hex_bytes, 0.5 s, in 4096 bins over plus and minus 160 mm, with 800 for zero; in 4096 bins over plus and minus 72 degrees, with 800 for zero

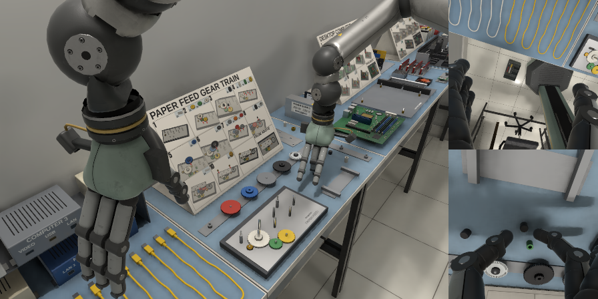R 249 590 795, -1 100 -3, -47 -3 -88, 25, tips 0 -22 145, 23 103 129, 0 21 147, -23 98 134. L -114 305 287, 0 100 0, 49 0 87, 126, tips 0 76 145, 23 -74 147, 0 -74 147, -23 -74 147. Base. Camera 1426, -3 55 84, 100 5 0

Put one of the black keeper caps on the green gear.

80D81383D800800800CC88008008008008008008008008008007EF817800800800800800800000800800800800800800800800800800800800800800800
